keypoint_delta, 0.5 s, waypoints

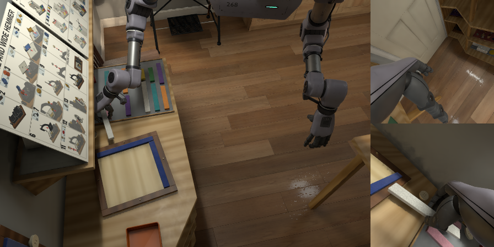R -386 1015 735, -4 100 0, -92 -3 -39, 21, tips 15 27 124, 22 64 125, 5 64 125, -12 41 60, -27 38 55. L 475 966 623, 5 92 38, 12 -38 91, 96, tips 15 12 123, 26 -105 124, 5 -106 125, -16 -106 122, -40 -102 103. Base. Camera 1881, -2 82 57, 100 3 0

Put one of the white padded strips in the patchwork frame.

R591502346457499483504494471t500505499i500498499m500498499r500500500l500500500 L500500500501500500501500500 B500500500
